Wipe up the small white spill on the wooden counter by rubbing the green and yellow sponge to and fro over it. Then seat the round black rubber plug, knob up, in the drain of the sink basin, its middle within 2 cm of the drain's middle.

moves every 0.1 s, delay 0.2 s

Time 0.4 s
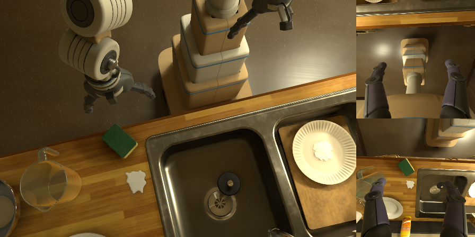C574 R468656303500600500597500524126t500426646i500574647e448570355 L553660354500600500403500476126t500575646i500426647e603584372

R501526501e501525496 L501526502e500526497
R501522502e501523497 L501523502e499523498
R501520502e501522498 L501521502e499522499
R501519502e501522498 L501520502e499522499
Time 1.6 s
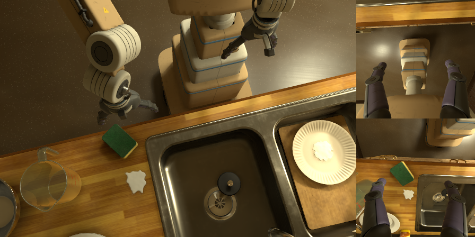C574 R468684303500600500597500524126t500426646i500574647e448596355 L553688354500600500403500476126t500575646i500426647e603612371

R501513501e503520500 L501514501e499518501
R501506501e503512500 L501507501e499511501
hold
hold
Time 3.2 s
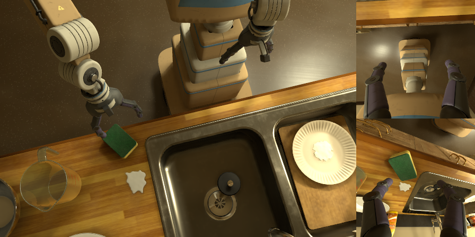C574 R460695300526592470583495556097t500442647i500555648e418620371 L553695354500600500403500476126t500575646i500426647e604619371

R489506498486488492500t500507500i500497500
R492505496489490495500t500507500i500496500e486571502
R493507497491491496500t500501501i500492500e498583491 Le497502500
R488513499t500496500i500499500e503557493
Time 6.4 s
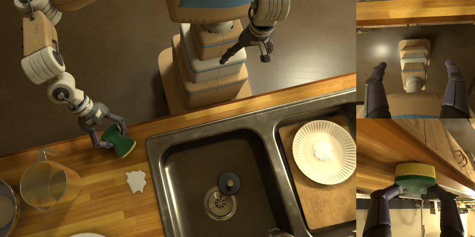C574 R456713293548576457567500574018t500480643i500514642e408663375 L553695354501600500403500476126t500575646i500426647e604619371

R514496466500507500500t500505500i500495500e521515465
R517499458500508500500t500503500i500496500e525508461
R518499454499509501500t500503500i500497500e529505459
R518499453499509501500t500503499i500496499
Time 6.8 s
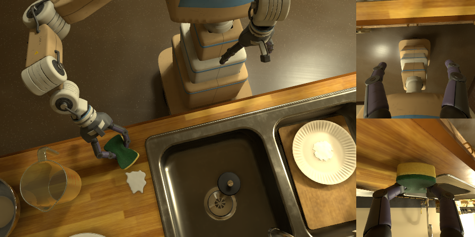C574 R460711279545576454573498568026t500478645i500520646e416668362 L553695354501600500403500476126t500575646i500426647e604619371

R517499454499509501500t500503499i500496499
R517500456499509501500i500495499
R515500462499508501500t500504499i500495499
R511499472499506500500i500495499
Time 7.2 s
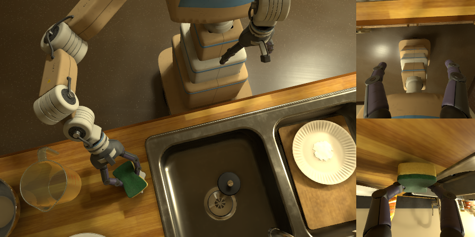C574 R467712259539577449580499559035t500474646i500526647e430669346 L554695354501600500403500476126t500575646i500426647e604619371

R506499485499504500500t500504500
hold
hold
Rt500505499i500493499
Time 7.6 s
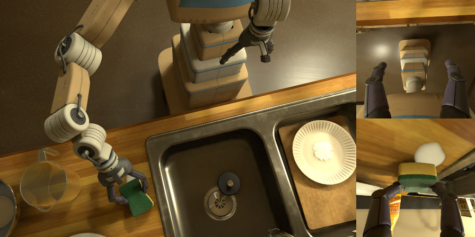C574 R470712251536577447583499555039t500473647i500528648e437667341 L554695354500600500403500476126t500575646i500426647e604619371

hold
R500505504
R498513508i500493498
R495513524500501500500
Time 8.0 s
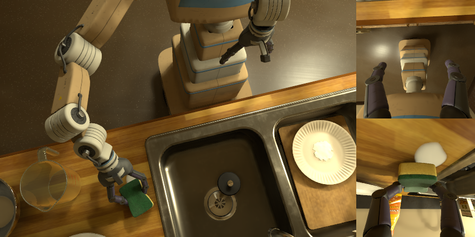C574 R470713252536576446584500555040t500473647i500529648e437668341 L554695354500600500403500476126t500575646i500426647e604619371

R492506542
R490502551t500505499
R492501547
R501501523501499500500 L501499501
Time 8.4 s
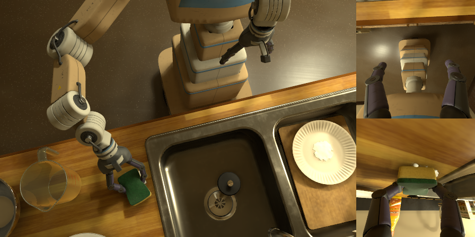C574 R467716265535576445585500553040t500472647i500529648e425673353 L553695354500600500403500476126t500575646i500426647e604619371

R509501495
R514501469
R514500455
R508500462
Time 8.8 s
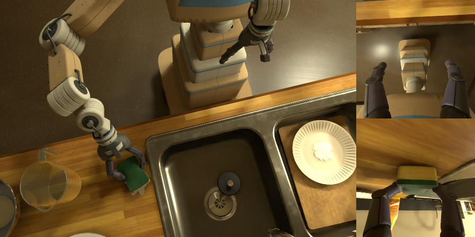C574 R469716265535576446584500554040t500473647i500529647e426673351 L553695354500600500403500476126t500575646i500426647e604619371

R500500478
R493499508
R490499534
R490501548
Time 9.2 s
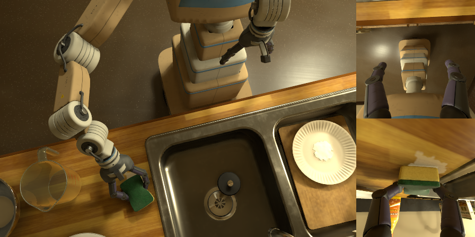C574 R469716255536576446584499554040t500473647i500530647e433671345 L554695354500600500403500476126t500575646i500426647e603619371

R492500547
R501500523
R509501494
R514501468
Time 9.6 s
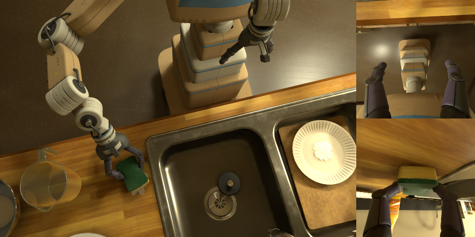C574 R466716270535576445584500554041t500472647i500530647e421673357 L553694354501600500403500476126t500575646i500426647e604619371

R514500456
R509495466
R503488486
R492486515499497501500
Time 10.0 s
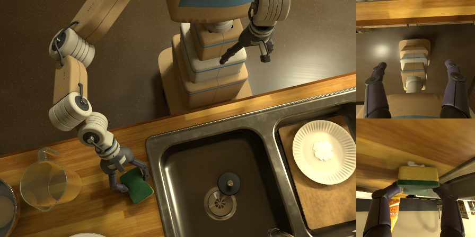C574 R471716256536577447584499555040t500473647i500530647e433671345 L554695354500600500403500476126t500575646i500426647e603619371

R484487538499493501500
R478491552499490500500e460493536
R478496555500488500500e460487542
R479499554501487499500
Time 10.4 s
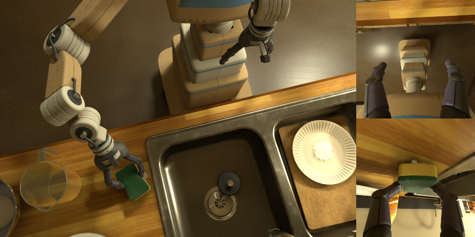C574 R465712268539576448579501561041t500473647i500530647e423670354 L553695354500600500403500476126t500575646i500426647e603619371

R480500552501488499500
R486505539501491500500
R493510523500494500500
R498509510
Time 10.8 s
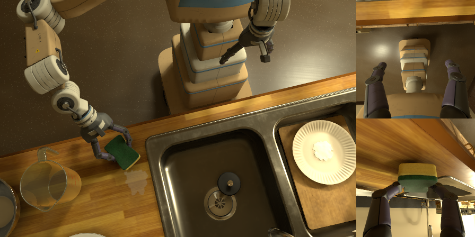C574 R457713287546577455569501572041t500473647i500530647e410661371 L553695354500600500403500476126t500575646i500426647e604619371

hold
hold
hold
R500499502t500504499i500493499
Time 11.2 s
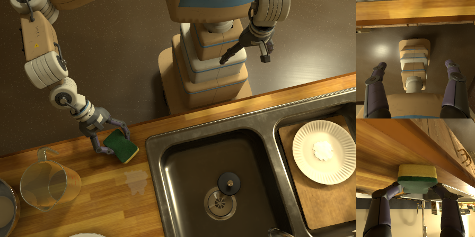C574 R456716289547576456567501574041t500473647i500530647e409659373 L553695354500600500403500476126t500575646i500426647e604619371

R500498502t500496500i500501500
Rt500485500i500512500
R501495502t500482499i500516499
R501484501t500484498i500514498
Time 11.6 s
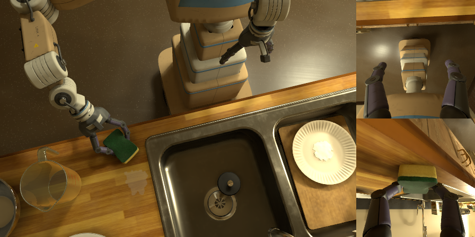C574 R456715289547576456567500574052t500466647i500535648e409659373 L553695354500600500403500476126t500575646i500426647e604619371

R504473500500499500500t500496499i500505499
R515471497t500499500i500502500
R529477493500498500500t500501500
R543488489500497499500t500506500i500491500e519514468
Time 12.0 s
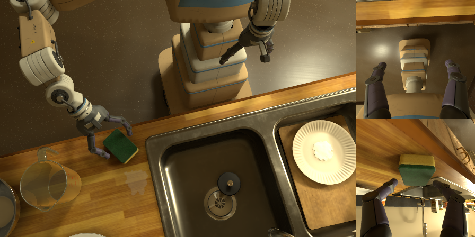C574 R458707289548576457567500574075t500454646i500546647e410660370 L553695354501600500403500476126t500575646i500426647e604619371

R552498486500497499500t500505500i500495500e522509466
R556503484500497500500e525505465
R556504484499497500500t500507499i500491499e528507466
R556504485499497499500t500502500i500498500
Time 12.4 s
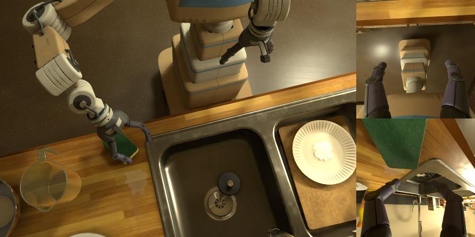C574 R478706283550576459564499577066t500458646i500541647e419664357 L553695354501600500403500476126t500575646i500426647e604619371

R556504485499497499500t500507499i500489498
R555504484500497499500t500501500i500501500
R557504484499497500500t500500501i500499500
R557504484499497500500t500501501
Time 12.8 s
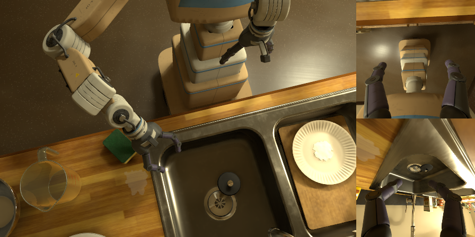C574 R501708276553575461560499580052t500464645i500533646e433668344 L553695354501600500403500476126t500575646i500426647e603619371

R556503485499497500500t500504500i500497500
R555504485499497499500t500507499i500490499
R554506485499498499500t500505500i500496501
R549513486499498499500t500506499i500492499
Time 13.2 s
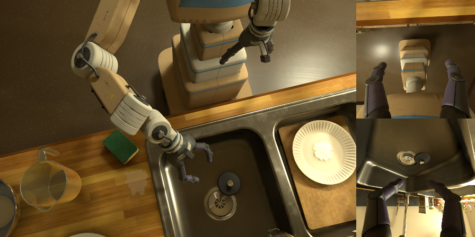C574 R525710269555575464556499583048t500467646i500532646e452668334 L554695354501600500403500476126t500575646i500426647e603619371

R542523488499498500500t500514497i500482496
R529537492t500499500i500501500
R516546496
R506544499t500492502
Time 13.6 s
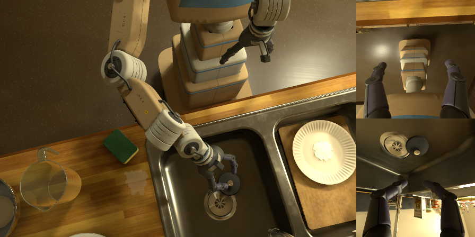C574 R543720263556575466553499585025t500477644i500519644e470670330 L554695354500600500403500476126t500575646i500426647e603619371

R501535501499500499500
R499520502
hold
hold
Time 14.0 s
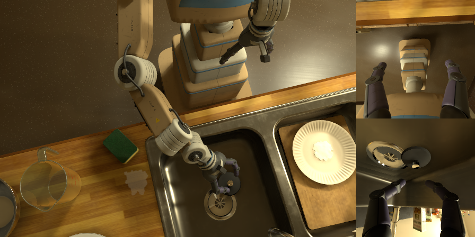C574 R544735263557574466552499585043t500469646i500529646e473676332 L553695354501600500403500476126t500575646i500426647e603619371

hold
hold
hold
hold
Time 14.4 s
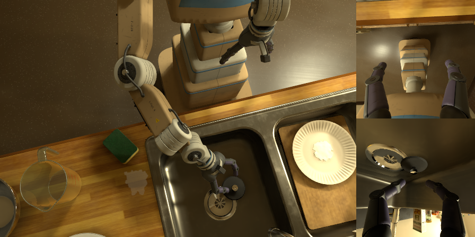C574 R544735263557574465553499585043t500469646i500529646e473677332 L553695354500600500403500476126t500575646i500426647e603619371

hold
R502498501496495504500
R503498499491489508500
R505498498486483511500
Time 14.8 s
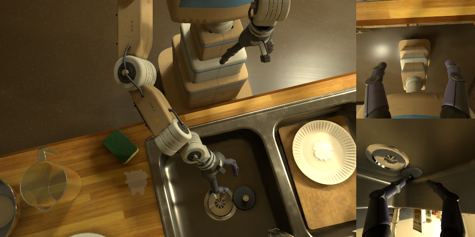C574 R544735263557575465551502586043t500469646i500529646e473676332 L553695354500600500403500476126t500575646i500426647e603619371

R506498498483479514500
R506498497482477515500
R506498497482476516500
R506498498482477515500
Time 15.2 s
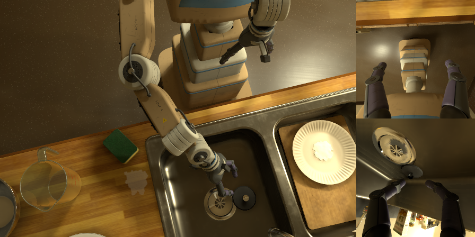C574 R546735261553577464522529593043t500469646i500529646e478672331 L553695354500600500403500476126t500575646i500426647e603619371

R506497498481477515500
R506498498481476515500
R505499497482477515500
R506498497482477515500
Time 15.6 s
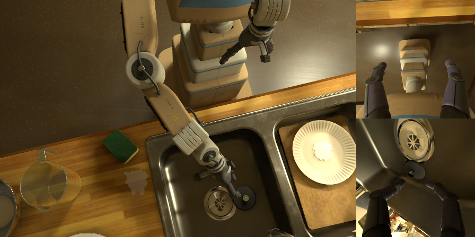C574 R549735259549578461481554582043t500469646i500529646e482668330 L553695354501600500403500476126t500575646i500426647e603619371

R506498498481477515500
R505498498481477516500
R505499498482477515500
R506498498482477515500
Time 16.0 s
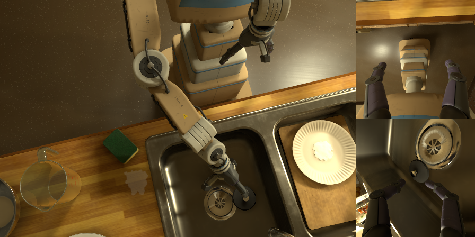C574 R551735257546577456444564553043t500469646i500529646e485666330 L553695354500600500403500476126t500575646i500426647e603619371

R506498497481476515500
R506499498482477515500
R505498497482477515500
R505498497481476515500
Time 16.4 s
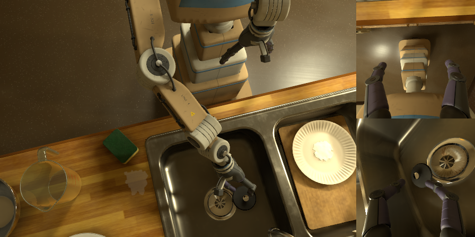C574 R553736255545575452419557513043t500469646i500529646e487664330 L553695354500600500403500476126t500575646i500426647e603619371

R505498497481476515500
R506499498481476515500
R505498498481477515500
R505499497482477515500
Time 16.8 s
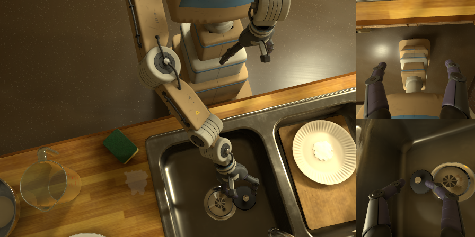C574 R555736253547571448412536470043t500469646i500529646e490663330 L553695354500600500403500476126t500575646i500426647e603619371

R505499497483478514500
R505499499485481512500
R503498500488486509500
R502498501493492505500
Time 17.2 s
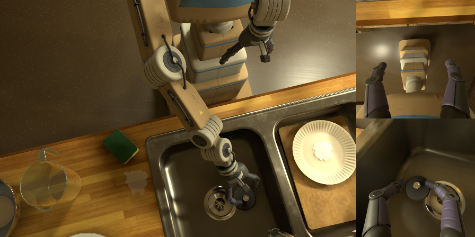C574 R557736251549568446422507438043t500469646i500529646e492663331 L554695354500600500403500476126t500575646i500426647e603619371

hold
hold
R499498502500500500500
hold
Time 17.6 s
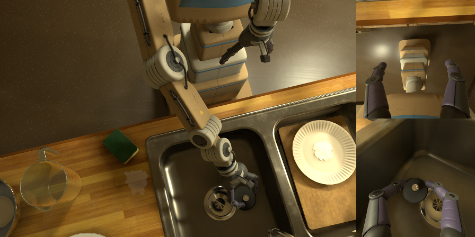C574 R558736250550567445426500432043t500469646i500529646e493664331 L553695354500600500403500476126t500575646i500426647e603619371

R500504502t500501500
R500514503
R499521503t500502500i500498500
R499523502t500506498i500491498
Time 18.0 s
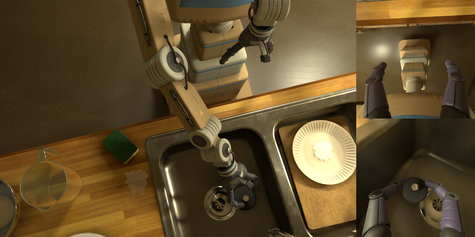C574 R558739250551567446427500432043t500470646i500529646e494666332 L553695354500600500403500476126t500575646i500426647e603619371

R500517503t500511500i500490500
R501508504t500512500i500489500
R500501503t500510501i500491501
Rt500502499i500497499
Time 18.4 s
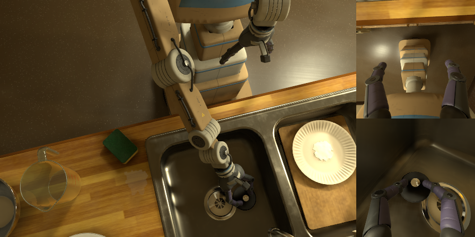C574 R558746250551567446427500432024t500480646i500520646e498675335 L554695354500600500403500476126t500575646i500426647e603619371

R499500503t500505498i500491497
Rt500510495i500484493
R499495503t500512495i500483493
R498486503i500483494
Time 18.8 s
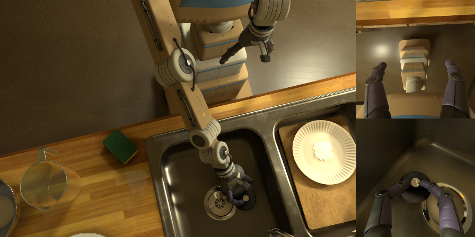C574 R558747250551567445427500432017t500483645i500516645e500677336 L554695354500600500403500476126t500575646i500426647e603619371

R491480502
R481483501
R469490499
R460497497
